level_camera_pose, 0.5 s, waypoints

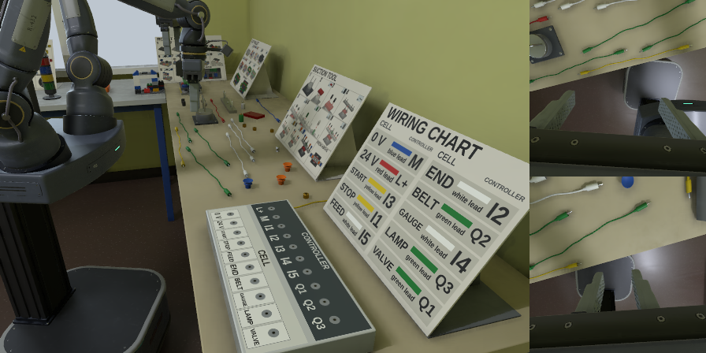R -187 261 1012, -4 100 -8, 8 -7 -99, 36. L -311 158 1365, 0 100 0, -8 0 -100, 110. Base. Camera 1267, 0 42 91, 100 0 0
R453565503496600492508493401036 L422539591500600500492500400110 B500500500

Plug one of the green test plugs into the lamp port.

R459578497491593465560477423030
